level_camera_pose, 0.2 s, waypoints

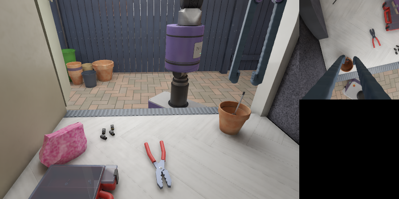R 363 224 594, 0 100 0, -95 0 30, 46. Camera 1043, 0 47 88, 100 0 0
R591556399500600500405500530046

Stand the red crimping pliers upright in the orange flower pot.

R580556395500600500403500525046
